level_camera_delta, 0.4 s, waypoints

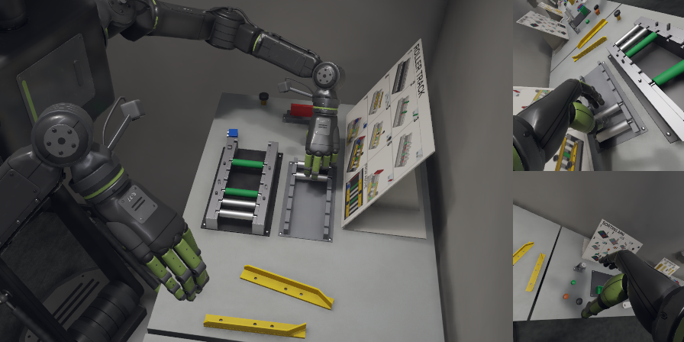R -119 618 459, 0 100 0, 88 0 -47, 96, tips 15 -12 123, 21 106 124, 4 106 125, -13 107 122, -28 104 102. L 145 942 984, 0 100 0, 14 0 99, 23, tips 15 -28 124, 24 -66 125, 7 -66 125, -10 -40 66, -22 -39 60. Base. Camera 991, 1 70 72, 100 -1 0

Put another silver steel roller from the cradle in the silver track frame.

R500500500500500500500 L501524500500500500501t500501500i500499500m500499500r500500500l500500500 B500500500
